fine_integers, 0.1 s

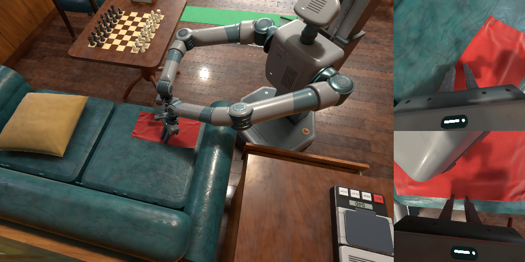R 665 -288 464, 1 0 -100, 67 -75 1, 30. L 783 -160 467, 43 -2 -90, -5 -100 0, 26. Camera 885 471 1604, -22 -44 -87, -85 52 -5
66453,-28848,46381,29324,11166,70,2985,78317,-15965,46730,30523,-816,6885,2586

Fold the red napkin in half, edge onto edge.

66415,-28903,46150,29327,11175,66,2987,78291,-15945,46521,30521,-825,6837,2602
